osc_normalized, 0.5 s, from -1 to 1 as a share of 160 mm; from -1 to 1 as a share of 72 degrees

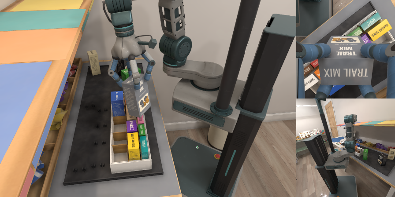R 220 368 300, -16 2 -99, 67 74 -10, 72, tips 0 -45 157, 46 0 157, 0 46 157, -46 0 157. Base. Camera -158 868 704, 42 -66 -62, -85 -53 -1

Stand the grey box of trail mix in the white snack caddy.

[0.771, -0.434, 0.056, 0.074, -0.024, 0.081, 0.29, 0.000, 0.000, 0.000, 0.000, 0.000, 0.000, 0.000, 0.000, 0.000, 0.000, 0.000, 0.000, 0.000, 0.000, 0.000]
